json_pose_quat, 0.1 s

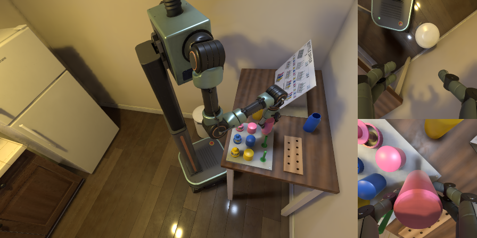R 361 -286 108, 0 -1 -100, 99 13 0, 48, tips 0 -33 145, 12 33 147, -12 32 146. L 294 348 174, 0 0 -100, -18 98 0, 73, tips 0 45 146, 12 -45 147, -12 -45 147. Base. Camera -116 -732 994, 3 64 -77, 92 -32 -23
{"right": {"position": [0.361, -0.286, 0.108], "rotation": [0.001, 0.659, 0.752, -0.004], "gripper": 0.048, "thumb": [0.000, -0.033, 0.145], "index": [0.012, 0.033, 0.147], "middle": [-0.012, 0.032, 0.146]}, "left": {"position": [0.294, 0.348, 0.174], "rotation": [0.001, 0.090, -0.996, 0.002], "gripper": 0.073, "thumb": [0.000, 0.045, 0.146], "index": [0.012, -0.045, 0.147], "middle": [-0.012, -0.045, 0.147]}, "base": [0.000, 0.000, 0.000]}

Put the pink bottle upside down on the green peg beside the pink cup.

{"right": {"position": [0.361, -0.286, 0.106], "gripper": 0.033, "thumb": [0.000, -0.016, 0.141], "index": [0.012, 0.018, 0.144], "middle": [-0.012, 0.019, 0.143]}, "left": {"gripper": 0.074, "thumb": [0.000, 0.046, 0.146], "index": [0.012, -0.044, 0.147]}}
